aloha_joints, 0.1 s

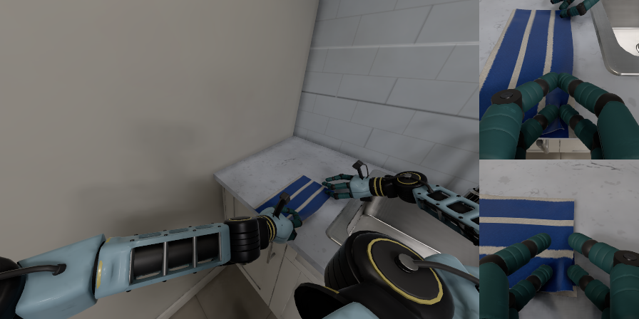R joints 92 147 -102 104 -40 48 -162, 244 -624 28, 84 5 -54, 5 -100 -1, 15, tips 19 -15 131, 19 16 131, -19 16 131, -19 -15 131. L joints 97 -21 -103 90 -130 23 -36, 247 -366 53, 0 -86 -51, -100 0 0, 0, tips 19 4 132, 19 -6 134, -19 -8 133, -19 7 133. Torso joints 647. Camera 119 -61 453, 64 -54 -55, -65 -76 0
[1.693, -0.362, -1.802, 1.571, -2.261, 0.402, -0.633, 0.00, 0.019, 0.004, 0.132, 0.019, -0.006, 0.134, -0.019, -0.008, 0.133, -0.019, 0.007, 0.133, 1.614, 2.561, -1.789, 1.807, -0.695, 0.832, -2.833, 0.14, 0.019, -0.015, 0.131, 0.019, 0.016, 0.131, -0.019, 0.016, 0.131, -0.019, -0.015, 0.131, 0.647]

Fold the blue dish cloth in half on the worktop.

[1.693, -0.362, -1.802, 1.571, -2.261, 0.402, -0.633, 0.00, 0.019, -0.007, 0.127, 0.019, 0.012, 0.125, -0.019, 0.009, 0.125, -0.019, -0.009, 0.125, 1.614, 2.561, -1.789, 1.807, -0.695, 0.831, -2.833, 0.06, 0.019, -0.010, 0.131, 0.019, 0.011, 0.131, -0.019, 0.011, 0.131, -0.019, -0.009, 0.131, 0.647]
